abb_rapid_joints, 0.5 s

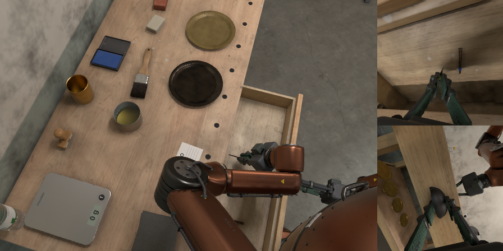R joints 9 51 -83 84 -128 -59 -107, 297 -128 48, 71 70 0, 0 0 100, 32. L joints 69 19 -107 108 37 -83 137, 455 -19 63, 40 13 -91, -31 95 0, 6. Torso joints 480. Camera 255 340 1113, 36 -21 -91, -48 -88 2
T_ROB_R: MoveAbsJ [9.0,51.5,-83.1,84.2,-127.9,-58.6,-107.0], vmax, fine, tool0;
T_ROB_R: g_MoveTo 32.0;
T_ROB_L: MoveAbsJ [69.4,19.2,-107.4,107.9,37.4,-82.6,137.4], vmax, fine, tool0;
T_ROB_L: g_MoveTo 6.4;
Set_torso [479.5];

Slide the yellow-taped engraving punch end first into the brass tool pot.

T_ROB_R: MoveAbsJ [8.8,51.8,-83.2,84.5,-128.0,-58.8,-106.9], vmax, fine, tool0;
T_ROB_R: g_MoveTo 0.0;
T_ROB_L: MoveAbsJ [70.6,16.0,-105.2,113.4,40.0,-90.2,141.5], vmax, fine, tool0;
T_ROB_L: g_MoveTo 0.6;
